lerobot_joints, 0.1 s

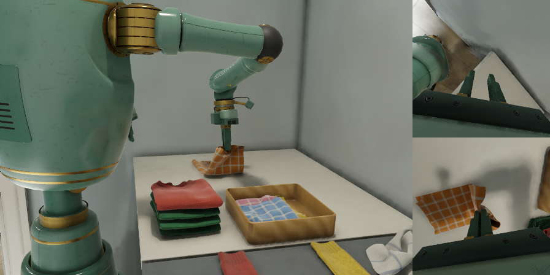R joints 91 48 -112 101 109 -90 -55, 430 -287 902, -11 -14 -98, -67 -72 17, 3. L joints 11 3 -34 121 49 -141 -21, 374 88 887, 31 0 -95, 91 -30 29, 30. Torso joints 378. Base. Camera -654 -786 1222, 86 46 -24, 47 -88 1
{"right_j1.pos": 90.5, "right_j2.pos": 48.2, "right_j3.pos": -111.9, "right_j4.pos": 100.8, "right_j5.pos": 109.0, "right_j6.pos": -90.4, "right_j7.pos": -55.5, "right_grip.pos": 3, "left_j1.pos": 10.5, "left_j2.pos": 2.6, "left_j3.pos": -34.1, "left_j4.pos": 121.0, "left_j5.pos": 49.2, "left_j6.pos": -140.7, "left_j7.pos": -20.7, "left_grip.pos": 27, "t1.pos": 378.1, "forward.pos": 0.0, "left.pos": 0.0, "turn_left.pos": 0.0}

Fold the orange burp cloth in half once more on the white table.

{"right_j1.pos": 91.2, "right_j2.pos": 41.9, "right_j3.pos": -111.7, "right_j4.pos": 95.1, "right_j5.pos": 113.1, "right_j6.pos": -93.4, "right_j7.pos": -54.3, "right_grip.pos": 4, "left_j1.pos": 10.5, "left_j2.pos": 2.6, "left_j3.pos": -34.1, "left_j4.pos": 121.0, "left_j5.pos": 49.2, "left_j6.pos": -140.7, "left_j7.pos": -20.7, "left_grip.pos": 27, "t1.pos": 378.1, "forward.pos": 0.0, "left.pos": 0.0, "turn_left.pos": 0.0}
